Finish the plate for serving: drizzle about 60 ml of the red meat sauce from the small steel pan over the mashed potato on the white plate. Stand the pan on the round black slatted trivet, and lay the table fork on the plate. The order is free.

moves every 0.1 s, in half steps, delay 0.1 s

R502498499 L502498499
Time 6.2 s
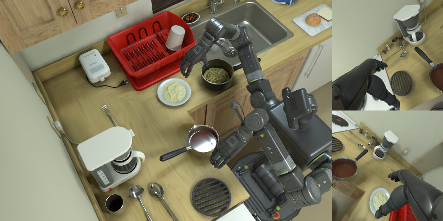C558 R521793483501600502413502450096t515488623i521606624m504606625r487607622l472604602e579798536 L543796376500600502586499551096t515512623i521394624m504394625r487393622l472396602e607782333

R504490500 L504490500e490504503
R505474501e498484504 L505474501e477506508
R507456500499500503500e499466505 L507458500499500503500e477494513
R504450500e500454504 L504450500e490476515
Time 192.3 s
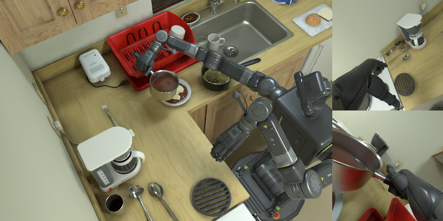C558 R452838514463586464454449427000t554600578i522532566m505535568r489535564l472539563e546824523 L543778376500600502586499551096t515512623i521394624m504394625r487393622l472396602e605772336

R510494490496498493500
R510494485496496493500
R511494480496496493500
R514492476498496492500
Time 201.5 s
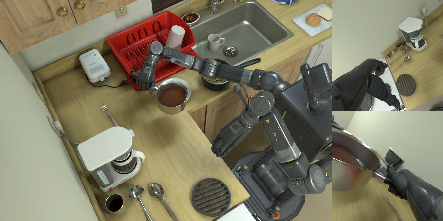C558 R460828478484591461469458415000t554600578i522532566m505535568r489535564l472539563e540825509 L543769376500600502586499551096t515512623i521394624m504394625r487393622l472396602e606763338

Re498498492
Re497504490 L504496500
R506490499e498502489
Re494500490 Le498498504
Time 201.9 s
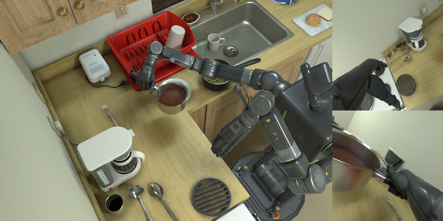C558 R459828478484591461469458415000t554600578i522532566m505535568r489535564l472539563e539825509 L543768376500600501586499551096t515512623i521394624m504394625r487393622l472396602e606763338

hold
hold
hold
hold
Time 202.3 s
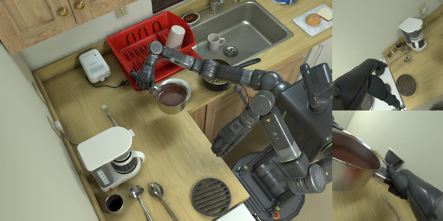C558 R459828478484591461469458415000t554600578i522532566m505535568r489535564l472539563e539825508 L543768376500600502586499551096t515512623i521394624m504394625r487393622l472396602e606763338

hold
hold
hold
hold
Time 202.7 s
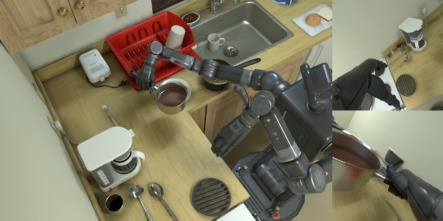C558 R459828478484591461469458415000t554600578i522532566m505535568r489535564l472539563e539825508 L543768376500600502586499551096t515512623i521394624m504394625r487393622l472396602e606763338

hold
hold
hold
hold
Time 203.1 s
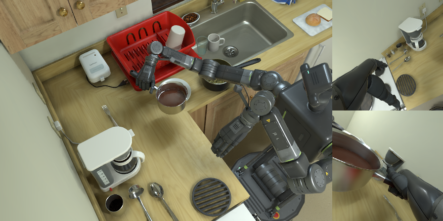C558 R459828478484591461469458415000t554600578i522532566m505535568r489535564l472539563e539825508 L543768376500600502586499551096t515512623i521394624m504394625r487393622l472396602e606763338

hold
hold
R506492499
R507492496
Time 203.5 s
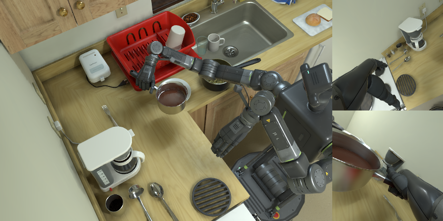C558 R459828478484591461469458415000t554600578i522532566m505535568r489535564l472539563e539825508 L543768376500600502586499551096t515512623i521394624m504394625r487393622l472396602e606763338

R508492491
R509492488497498495500
R510492485497496495500
R510492481499496494500
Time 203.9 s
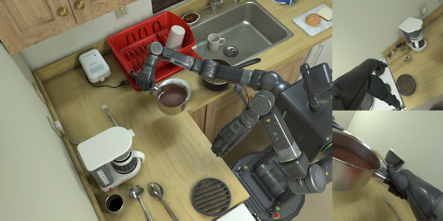C558 R460828476485591461470458415000t554600578i522532566m505535568r489535564l472539563e539826508 L543768376500600502586499551096t515512623i521394624m504394625r487393622l472396602e606763338

R512492477499496494500
R513492474499494494500
R514492471498494492500
R512490468498494492500
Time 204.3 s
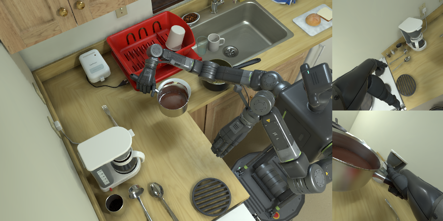C558 R461828473486591461472458413000t554600578i522532566m505535568r489535564l472539563e538826506 L543768376500600502586499551096t515512623i521394624m504394625r487393622l472396602e606763338

R512490465499494494500
R513490463499492494500
R514492460500492493500
R513492458500492493500
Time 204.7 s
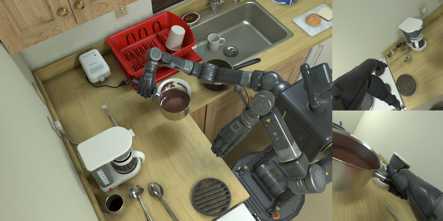C558 R463827465489591460477459412000t554600578i522532566m505535568r489535564l472539563e537827502 L543768376500600502586499551096t515512623i521394624m504394625r487393622l472396602e606763338

R515492457499492494500
R515494454498492492500
R514494453499494494500
R512494449499494494500
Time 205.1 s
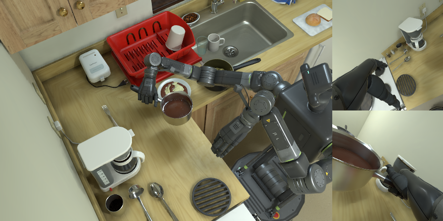C558 R464827456492592461481460410000t554600578i522532566m505535568r489535564l472539563e535829498 L543768376500600502586499551096t515512623i521394624m504394625r487393622l472396602e606763338

R511494447500492493500
R511494443500492493500
R511496443500492493500
R512498445499494494500
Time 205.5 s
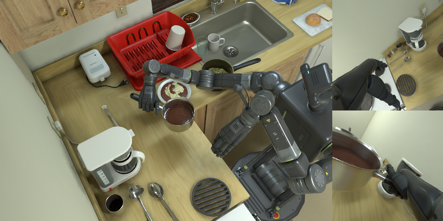C558 R466828446494592461485461409000t554600578i522532566m505535568r489535564l472539563e534829494 L543768376500600502586499551096t515512623i521394624m504394625r487393622l472396602e606763338

R512500445499494494500
R514500444499494494500
R516500443500494493500
R517500442500494493500
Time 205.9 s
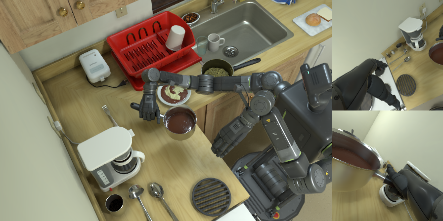C558 R467829433497592461490461408000t554600578i522532566m505535568r489535564l472539563e532831486 L543768376500600502586499551096t515512623i521394624m504394625r487393622l472396602e606763338

R522504441
R523506440499496494500
R524508442499496494500
R525506444499496494500
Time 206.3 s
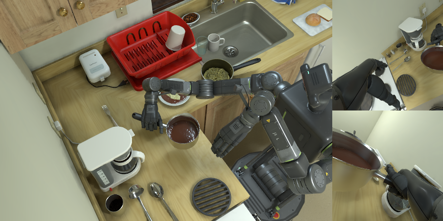C558 R470831422498592462493462408000t554600578i522532566m505535568r489535564l472539563e532833482 L543768376500600502586499551096t515512623i521394624m504394625r487393622l472396602e606763338

R531506445500496493500
R534508446501496495500
R535510448
R535512448499498494500
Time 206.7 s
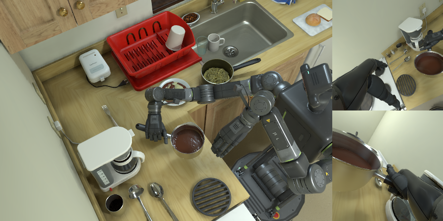C558 R476835410500593463495463407000t554600578i522532566m505535568r489535564l472539563e534838477 L543768376500600502586499551096t515512623i521394624m504394625r487393622l472396602e606763338

R535512448499496494500
R535514448e509516483
R534512451e507514484
R534512451500498493500e508514482
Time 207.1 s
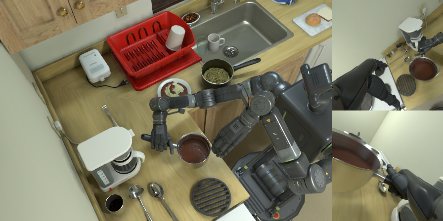C558 R482838400500593463497463407000t554600578i522532566m505535568r489535564l472539563e535841474 L543768376500600502586499551096t515512623i521394624m504394625r487393622l472396602e606763338

R532512452
R528512452
R526510453
R527510455
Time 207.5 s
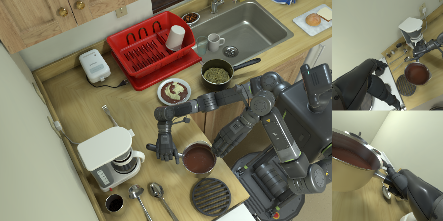C558 R488843389501593463498463407000t554600578i522532566m505535568r489535564l472539563e537845469 L543768376500600502586499551096t515512623i521394624m504394625r487393622l472396602e606763339

R526510457
R524510458499498494500
R523510459
R521510460
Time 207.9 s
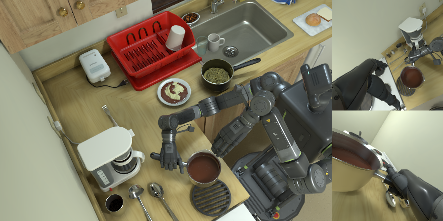C558 R492847380501593463498463407000t554600578i522532566m505535568r489535564l472539563e538848464 L543768376500600502586499551096t515512623i521394624m504394625r487393622l472396602e606763339

R522510462
R523508464
R521506467
R519504468
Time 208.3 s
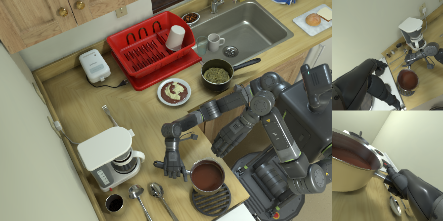C558 R496850372501593463498463407000t554600578i522532566m505535568r489535564l472539563e540849460 L543768376500600502586499551096t515512623i521394624m504394625r487393622l472396602e605763339

R516506472
R515506473
R516504475
R514502476
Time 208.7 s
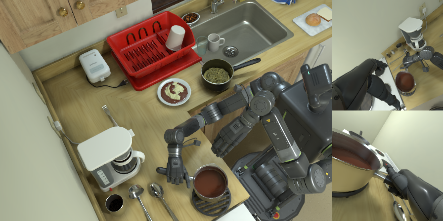C558 R499853366501593463498463407000t554600578i522532566m505535568r489535564l472539563e541850457 L543768376500600502586499551096t515512623i521394624m504394625r487393622l472396602e605763339

R514502480
R512502484
R509498488
R507498492
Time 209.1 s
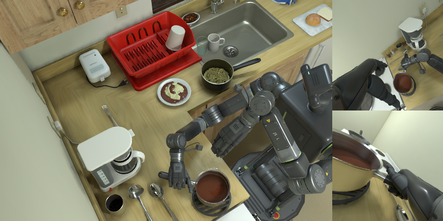C558 R501854362501593463498463407000t554600578i522532566m505535568r489535564l472539563e542851455 L543768376500600502586499551096t515512623i521394624m504394625r487393622l472396602e605763339

R506494494
R505494497
hold
hold
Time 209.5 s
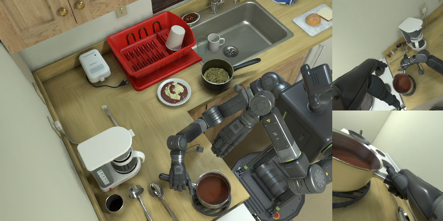C558 R501855361501593463498463407000t554600578i522532566m505535568r489535564l472539563e542851454 L543768376500600502586499551096t515512623i521394624m504394625r487393622l472396602e605763339

hold
hold
hold
R501492502
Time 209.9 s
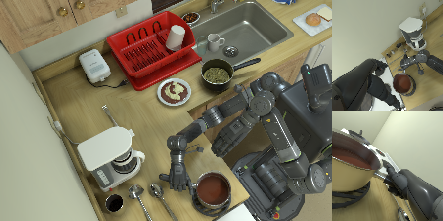C558 R501855361501593463498463407000t554600578i522532566m505535568r489535564l472539563e542851454 L543768376500600502586499551096t515512623i521394624m504394625r487393622l472396602e605763339

hold
hold
hold
R503494501
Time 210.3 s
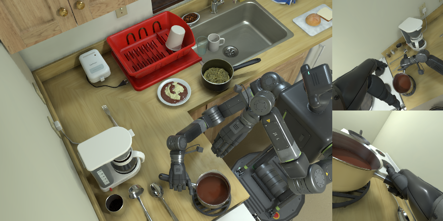C558 R501855361501593463498463407000t554600578i522532566m505535568r489535564l472539563e542851454 L543768376500600502586499551096t515512623i521394624m504394625r487393622l472396602e605763339

R504496500
R504498500
R504500500
R504502500500500496500
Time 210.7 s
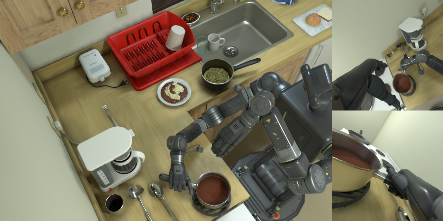C558 R501856361501593463498463407000t554600578i522532566m505535568r489535564l472539563e542851454 L543768376500600502586499551096t515512623i521394624m504394625r487393622l472396602e605763339

R504504500498500497500
R503504498
R502504499497500495500
R503504498
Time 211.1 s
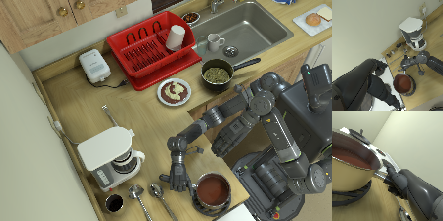C558 R501858360500592462499462408000t554600578i522532566m505535568r489535564l472539563e543852454 L543768376500600502586499551096t515512623i521394624m504394625r487393622l472396602e605763339

R504504500
R504502500
R503500501498500497500
hold
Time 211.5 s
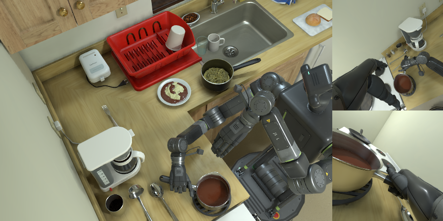C558 R501860360500592461499461408000t554600578i522532566m505535568r489535564l472539563e544854454 L543768376500600502586499551096t515512623i521394624m504394625r487393622l472396602e605763339

R504494502
R504494502
hold
R504496500
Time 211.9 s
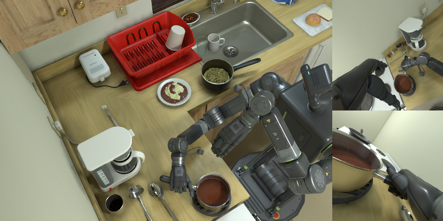C558 R501861360499592460500460408000t554600578i522532566m505535568r489535564l472539563e544854455 L543768376500600502586499551096t515512623i521394624m504394625r487393622l472396602e605763339

R504496500500500493500
R503496501
R503496501
R503496501
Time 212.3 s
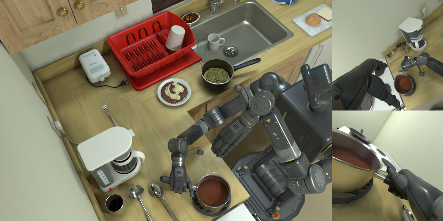C558 R501861360500592461499461408000t554600578i522532566m505535568r489535564l472539563e544854455 L543768376500600502586499551096t515512623i521394624m504394625r487393622l472396602e605763339

R503496501
R503496501
hold
hold
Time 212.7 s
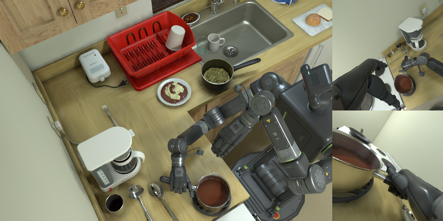C558 R501862360500592461499461408000t554600578i522532566m505535568r489535564l472539563e544855455 L543768376500600502586499551096t515512623i521394624m504394625r487393622l472396602e605763339

R504496502
hold
R503496501
R504496500
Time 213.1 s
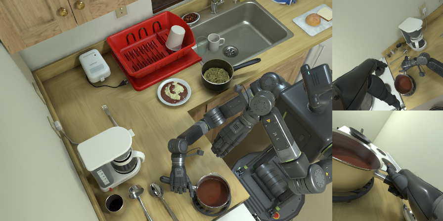C558 R501862360500592461499461408000t554600578i522532566m505535568r489535564l472539563e545855455 L543768376500600502586499551096t515512623i521394624m504394625r487393622l472396602e605763339

R504496500
hold
R503498501
hold
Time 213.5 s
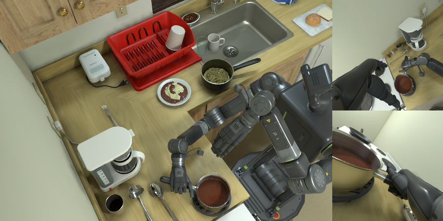C558 R501863360500592460499461408000t554600578i522532566m505535568r489535564l472539563e545855455 L543768376500600502586499551096t515512623i521394624m504394625r487393622l472396602e605763339

hold
R503498501
R504500500
R505500501
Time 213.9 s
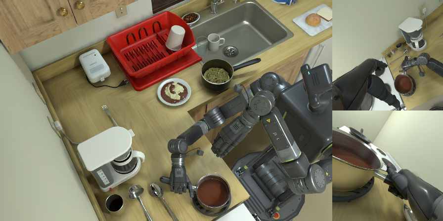C558 R501863360500592461499461408000t554600578i522532566m505535568r489535564l472539563e545855455 L543768376500600502586499551096t515512623i521394624m504394625r487393622l472396602e605763339

R503492501500500493500
R503492501500500496500
hold
hold
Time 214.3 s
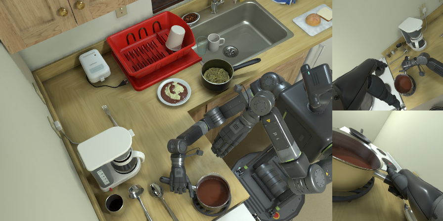C558 R501863360501592461499461408000t554600578i522532566m505535568r489535564l472539563e545855455 L543768376500600502586499551096t515512623i521394624m504394625r487393622l472396602e605763339

hold
hold
hold
hold
